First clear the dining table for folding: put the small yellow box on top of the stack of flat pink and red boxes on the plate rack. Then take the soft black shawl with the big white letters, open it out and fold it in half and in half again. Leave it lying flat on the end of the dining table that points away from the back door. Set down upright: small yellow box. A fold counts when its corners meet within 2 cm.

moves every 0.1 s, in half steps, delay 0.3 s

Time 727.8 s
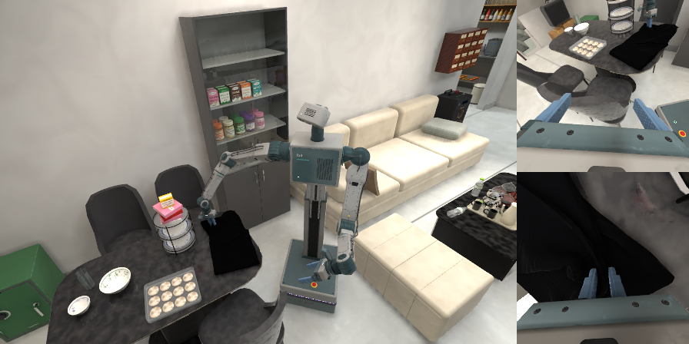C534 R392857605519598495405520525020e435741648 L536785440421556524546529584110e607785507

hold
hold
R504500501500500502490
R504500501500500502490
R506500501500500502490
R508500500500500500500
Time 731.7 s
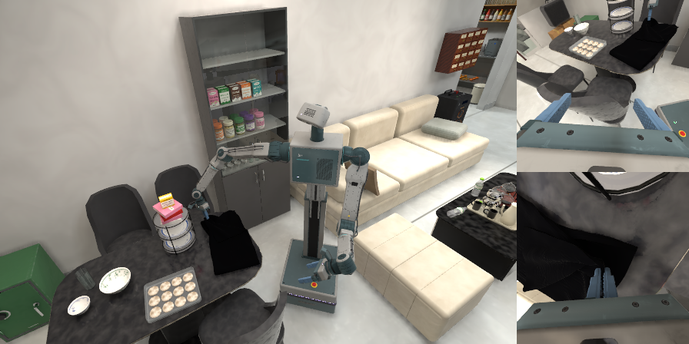C534 R381846612521595476429532562003e430729647 L536785440421556524546529584110e607785507

R493496508
R500496502498504500500
hold
hold
hold
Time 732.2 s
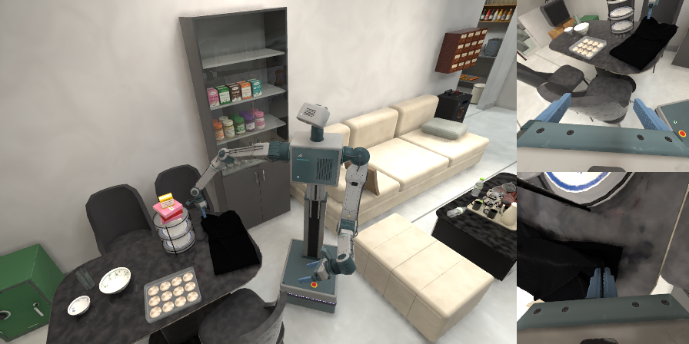C534 R376846615518593467441537572003e432733649 L536785440421556524546529584110e607785507

R493498506499510496500
R483500508497520495500
R475504509494526493500
R473506508495526495500
R473508508497524497500
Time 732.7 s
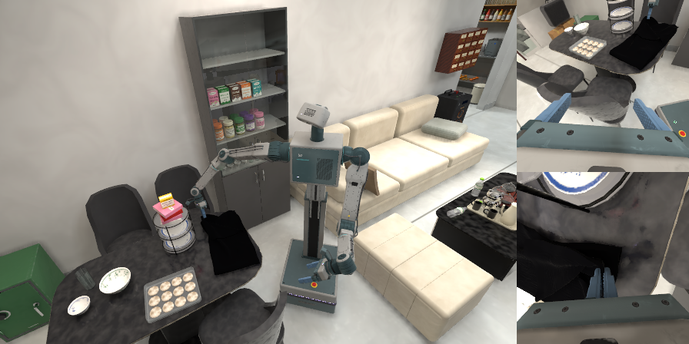C534 R376846615517593467443537573003e432733649 L536785440421556524546529584110e607784507

R475506506498522498500
R484504503
hold
R500496502500502500500
hold
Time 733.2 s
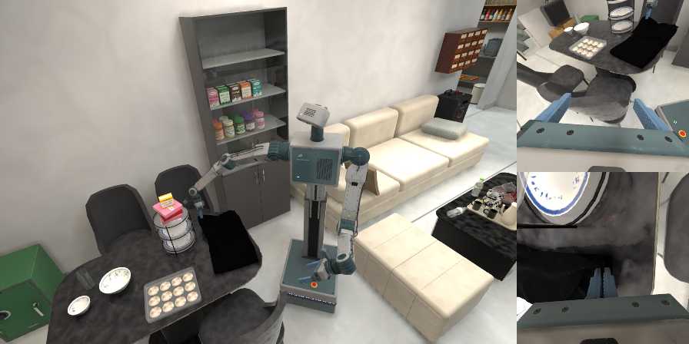C534 R369848616514591460459542581003e434743646 L536785440421556524546529584110e607785507

hold
R502496502
hold
R500500498498502498500
R497508495496504499500
R497516488493504497500
R499522484494504499500
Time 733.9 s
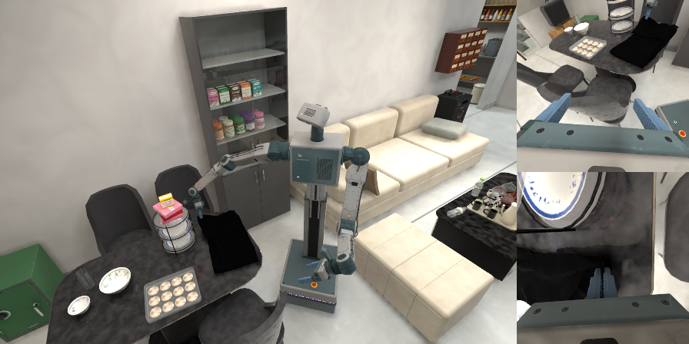C534 R369848616514591460461542582003e435745645 L536785440421556524546529584110e607785507

R504522479496502499500
R505520478496502499500
R508514482
R506508489
hold
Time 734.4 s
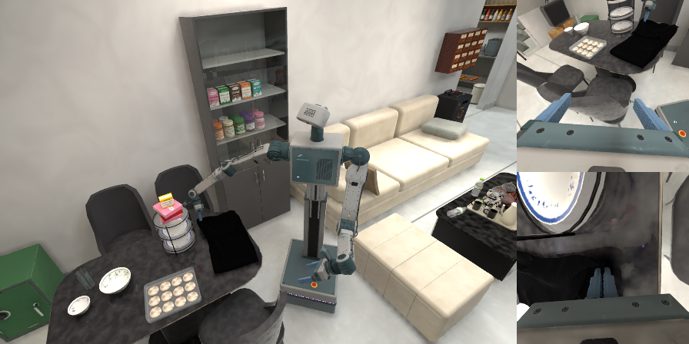C534 R368853613514589456463546581003e436752638 L536785440421556524546529584110e607785507

hold
R504496501
hold
hold
hold
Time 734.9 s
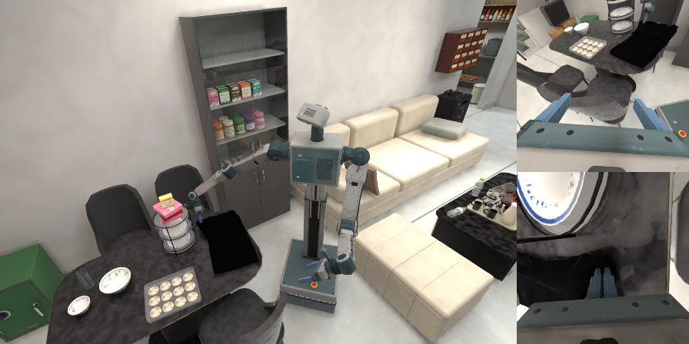C534 R368855611514588455463547580003e436756635 L536785440421556524546529584110e607785507

hold
hold
R504494501
hold
hold
R504494499
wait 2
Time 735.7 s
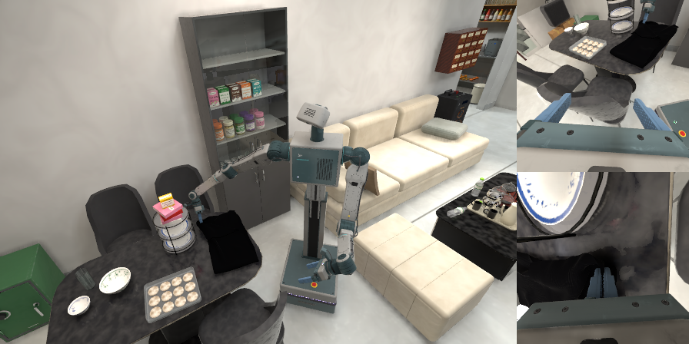C534 R368855611514588455463547580003e436755635 L536785440421556524546529584110e607785507

R499496506
R498498511500498500510
R499498513500498500509
R501500512500500500521
R499498513
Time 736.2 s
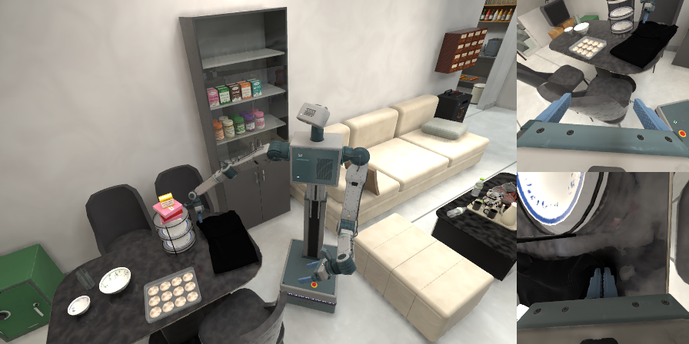C534 R368854612514588455463547580003e436755635 L536785440421556524546529584110e607785507

R501498512
hold
R503496505
R500486510
R498476517
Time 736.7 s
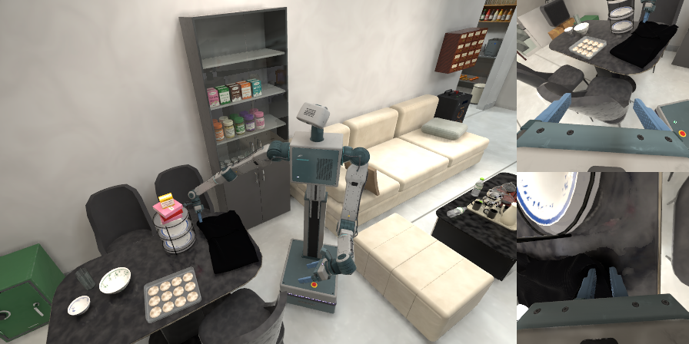C534 R367855614514588455463547580024e435757630 L536785440421556524546529584110e607785507

R495464522505500503500
R499456523509500504506
R504450520513500505500
R511444514517500504500
R516444507520500506500
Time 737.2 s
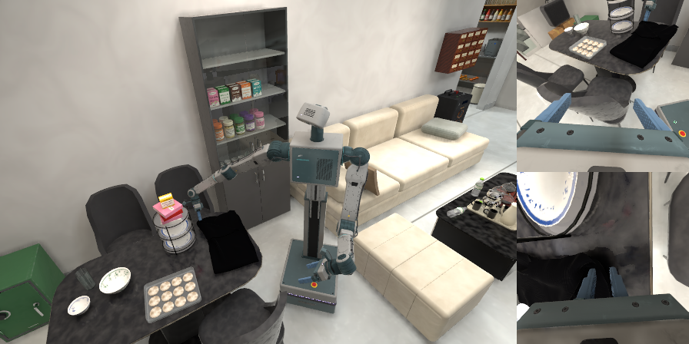C534 R366853616514589456463546581024e435755632 L536785440421556524546529584110e607785507

R517454502515500505500
R515474501509500502500
R509488502
hold
hold
